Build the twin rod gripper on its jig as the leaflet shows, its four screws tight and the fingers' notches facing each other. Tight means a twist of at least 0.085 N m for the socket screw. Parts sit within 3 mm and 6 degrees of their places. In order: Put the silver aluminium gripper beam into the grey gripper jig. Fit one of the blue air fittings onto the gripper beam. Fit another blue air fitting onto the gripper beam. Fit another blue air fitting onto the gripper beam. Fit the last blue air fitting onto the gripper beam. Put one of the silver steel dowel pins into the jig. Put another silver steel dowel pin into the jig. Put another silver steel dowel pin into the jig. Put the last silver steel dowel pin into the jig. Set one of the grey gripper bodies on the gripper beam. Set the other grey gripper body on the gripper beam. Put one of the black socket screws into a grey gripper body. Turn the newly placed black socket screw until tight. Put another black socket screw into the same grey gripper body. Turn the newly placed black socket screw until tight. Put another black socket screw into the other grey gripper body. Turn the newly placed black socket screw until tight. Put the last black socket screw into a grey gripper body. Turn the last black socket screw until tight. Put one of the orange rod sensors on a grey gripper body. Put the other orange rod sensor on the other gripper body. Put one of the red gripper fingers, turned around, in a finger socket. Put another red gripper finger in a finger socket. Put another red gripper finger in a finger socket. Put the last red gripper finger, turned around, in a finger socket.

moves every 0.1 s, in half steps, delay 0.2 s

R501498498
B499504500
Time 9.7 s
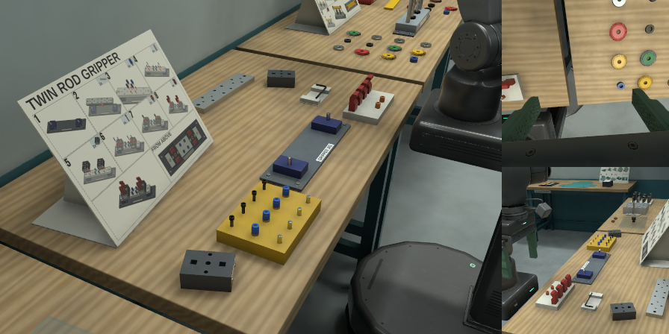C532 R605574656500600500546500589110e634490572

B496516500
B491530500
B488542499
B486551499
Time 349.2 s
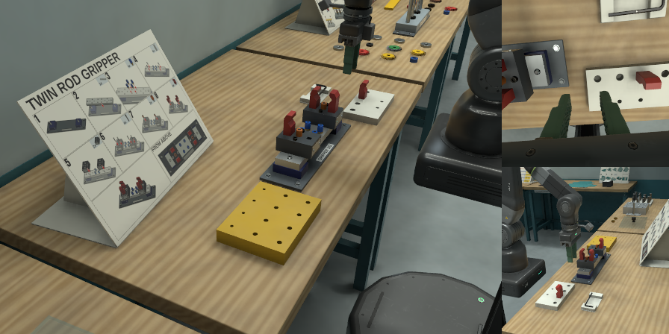C532 R571619564499600499546501589034e615491525

R548556570
R527558539
R510552514
R503542503
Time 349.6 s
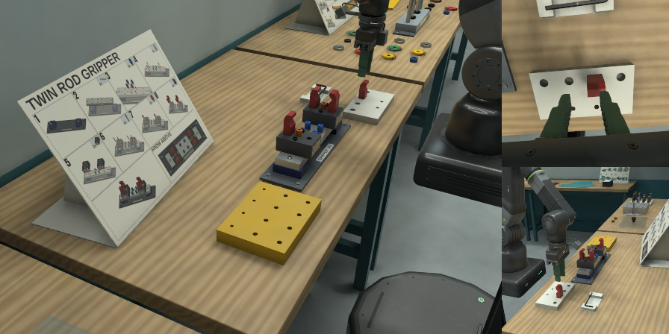C532 R582629580499600499546501589034e610494535

R500526500
R500510500
hold
hold
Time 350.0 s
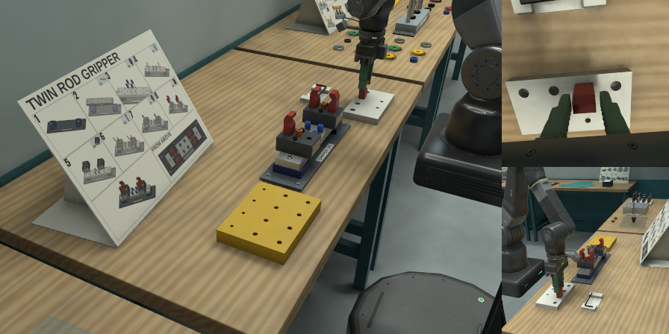C532 R583638582500600500546500589034e603498543

hold
hold
R501500496
R499500496
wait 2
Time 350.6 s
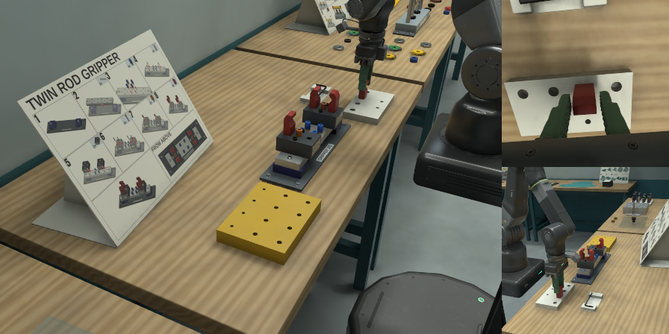C532 R583638582500600500546500589034e603498543

hold
R501498498500500500466
hold
hold
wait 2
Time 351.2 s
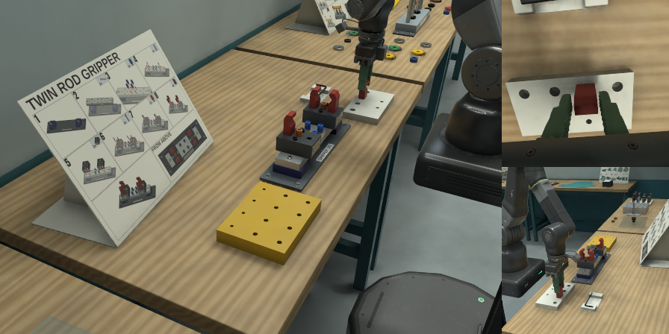C532 R583638582500600500546500589026e603498542

hold
R502490501
R502472501
R495448490500490500500
R486428472500474500500
R477422450500452500500
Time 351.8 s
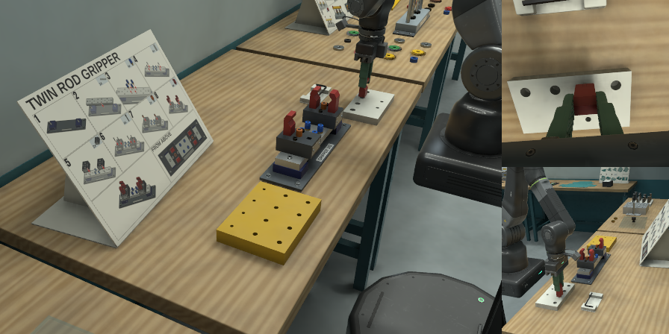C532 R583634582500600500545500589025e607495538

R465426429500430500500
R456436415500414500500
R450448406498406499500
R449456402497400501500
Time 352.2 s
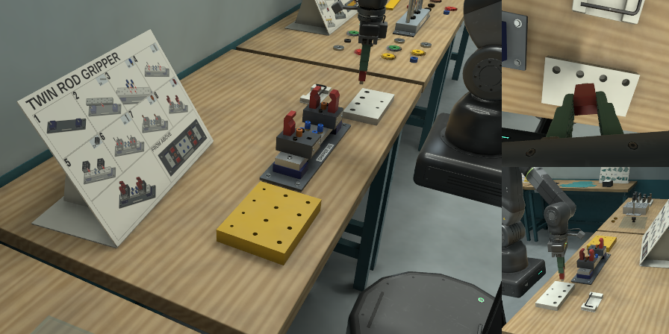C532 R578619572500600500512500599025e617491525

R448462399497398501500
R446468399497398501500
R446474399498396499500
R447478397500394500500
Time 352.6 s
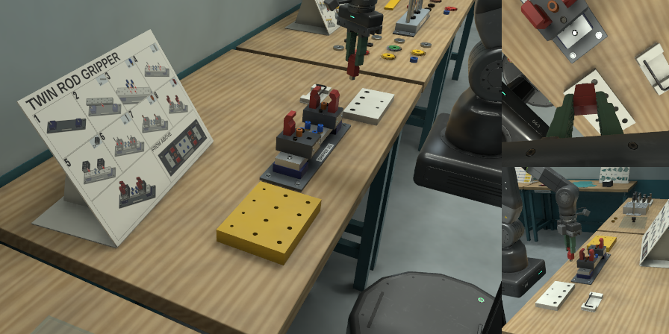C532 R565608548500600500433500574025e626488514

R447484397497396501500
R445490396497396501500
R444496398497396501500
R446506399498396499500
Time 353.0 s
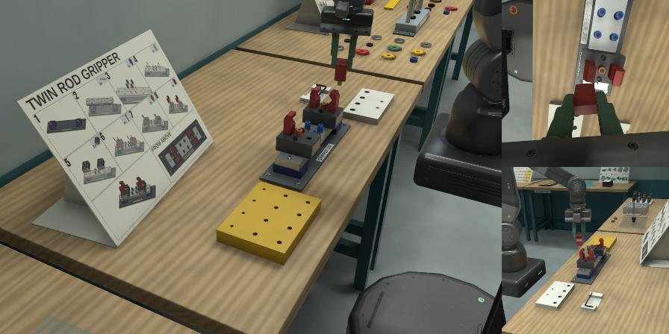C532 R553604525500600501400500504025e624489511

R446518399498396499500
R450534406497404501500
R457554422497420501500
R472560446497446501500
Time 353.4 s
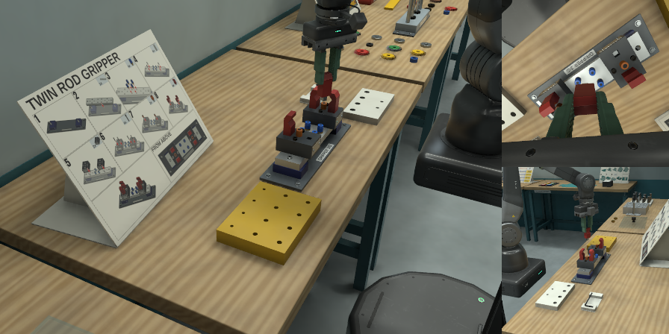C532 R541606503501600501427501432025e612491504

R488554475497474501500
R498536495499492502500
hold
R502502501500500500500
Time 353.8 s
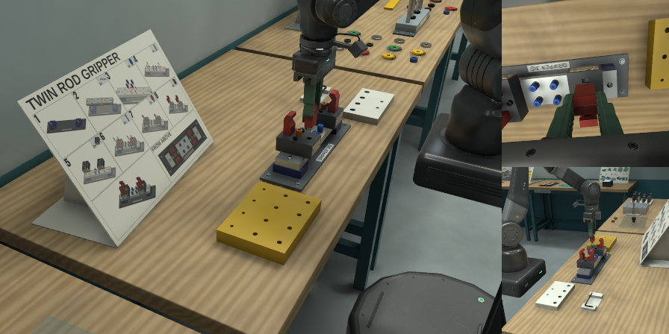C532 R536618493500600500454500411025e602495499

hold
hold
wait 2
R502498505
hold
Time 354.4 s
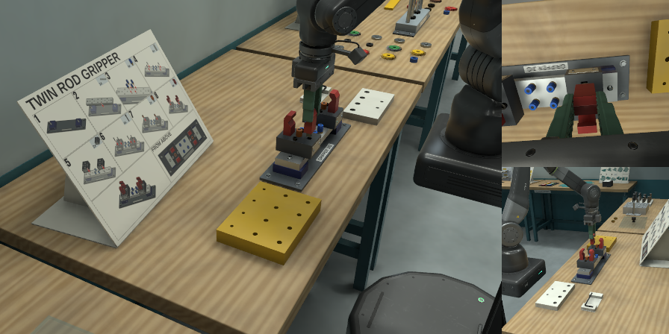C532 R536619493500600500454500411025e601495499

hold
R502500501
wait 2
R502502501
R502506501
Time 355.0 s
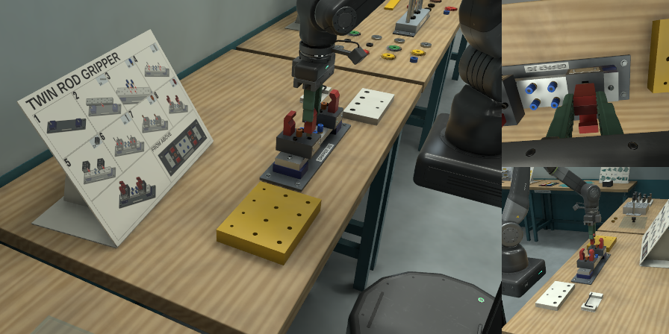C532 R536619494500600500454500411025e601495499

R502506501
R502506501
R502506501
R502504501
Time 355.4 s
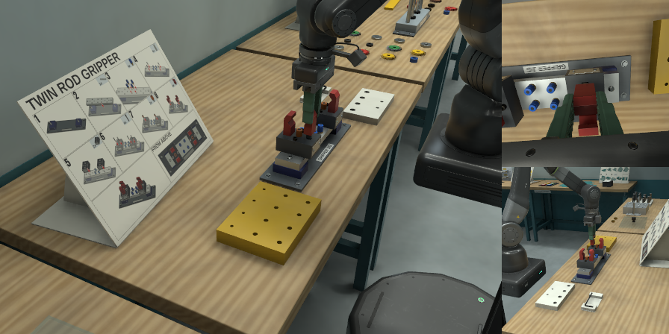C532 R536620494500600500454500411025e600495499

R502504501
R501504503
R501502503
hold
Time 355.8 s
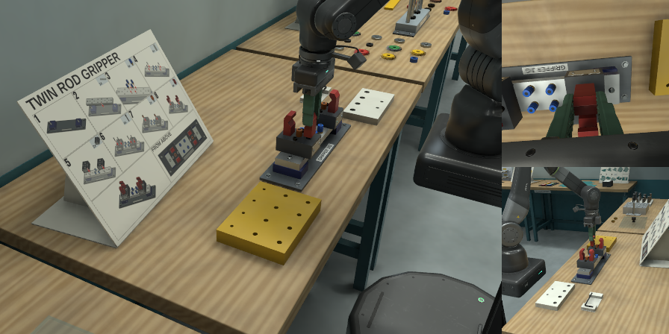C532 R536621494500600500454500411025e599496499

hold
R502506501
R502512501
R502514501
R502514501
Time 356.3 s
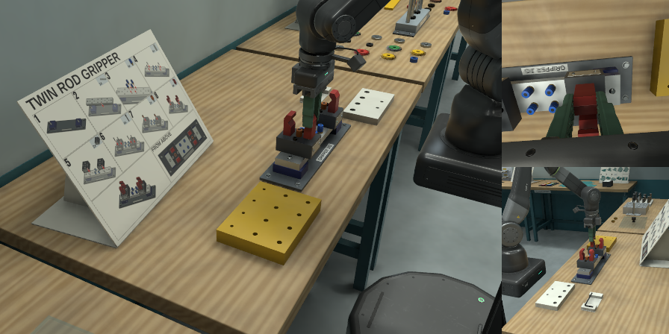C532 R536623494500600500454500411025e599496498

R501520503
R501524503
hold
hold
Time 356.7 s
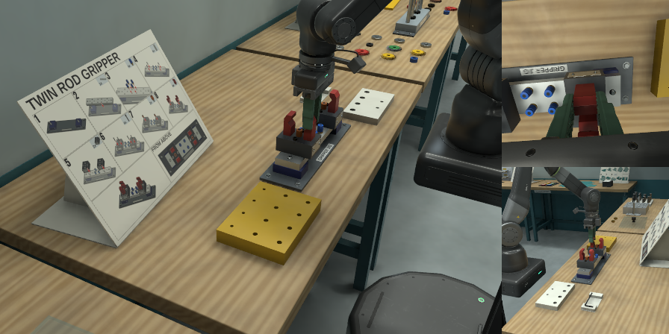C532 R536623494500600500454500411025e598496498

R502514501
R502506501
R501500503
R501496503
hold
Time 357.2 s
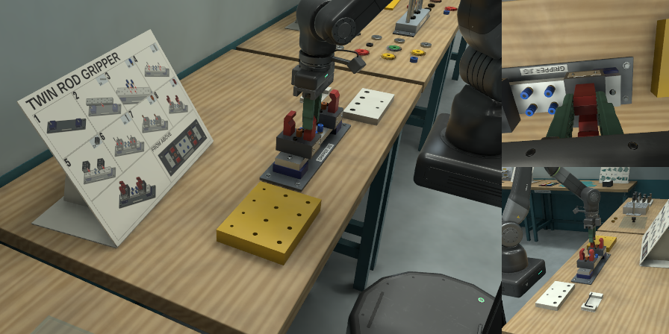C532 R536623494500600500454500411025e598496498

R502494501
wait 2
R501494503500500500540
R501494503500500500540
R501494503500500500540
R502494501500500500540
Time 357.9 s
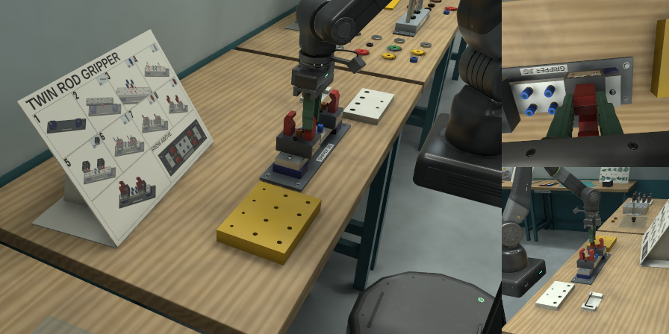C532 R536623494500600500454500411025e598496498

R504498501500500500528
hold
hold
hold
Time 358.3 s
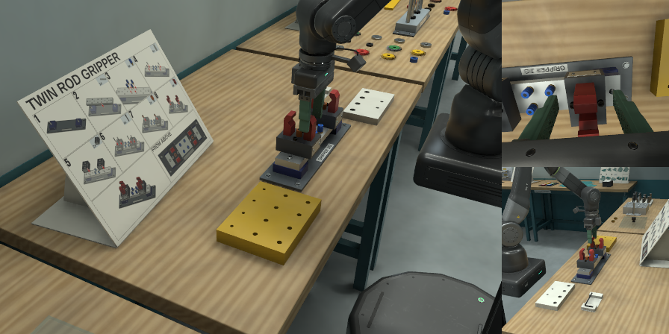C532 R536623494500600500454500411065e599496498

hold
hold
R502490501
R502472501
R497448503
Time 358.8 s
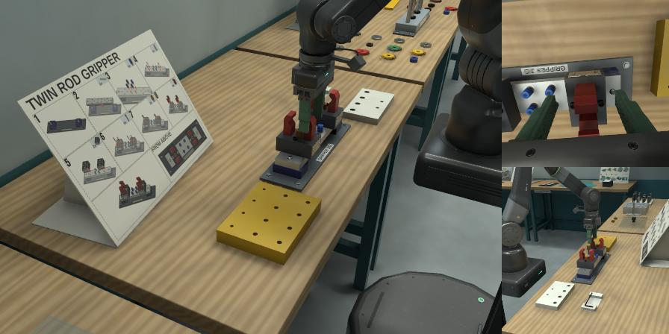C532 R536622494500600500454500411070e599496499

R491430507
R478420514
R464416519
R461426522
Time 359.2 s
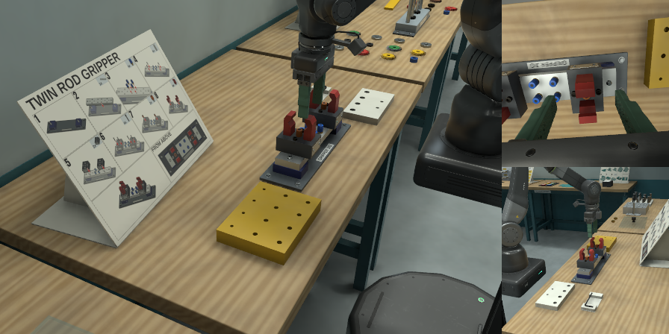C532 R534610495500600500454500411070e607493502

R468446519
R481470512
R492488504
hold
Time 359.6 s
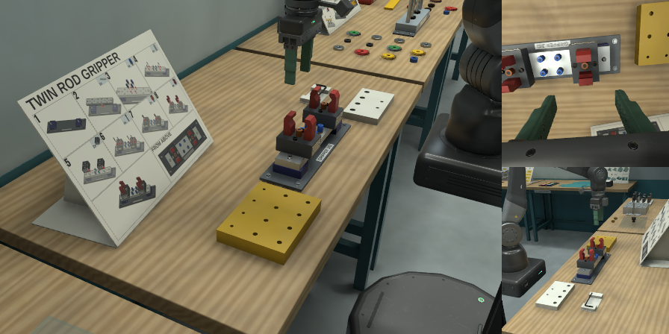C532 R526596499500600500454500411070e607492504

R502500501
hold
hold
hold
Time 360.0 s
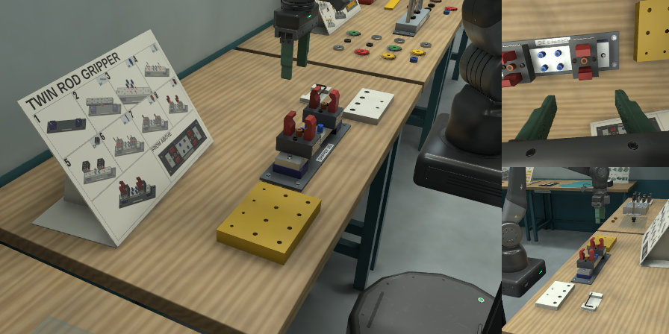C532 R526595499500600500454500411070e607492504

hold
hold
hold
hold
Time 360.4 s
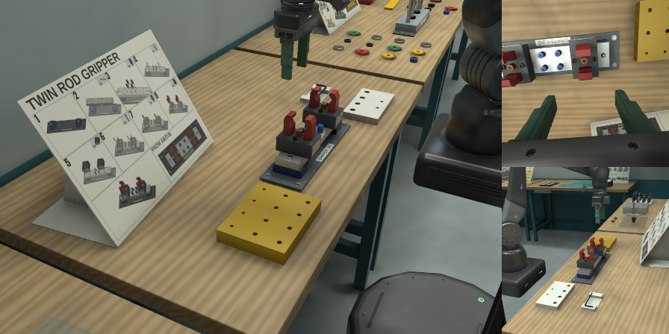C532 R526595499500600500454500411070e607492504

hold
hold
hold
hold
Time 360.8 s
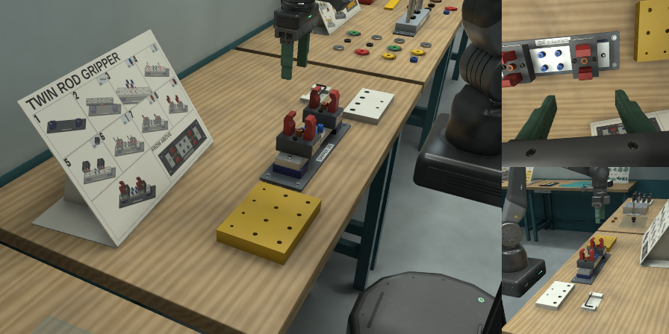C532 R526595499500600500454500411070e607492504

done
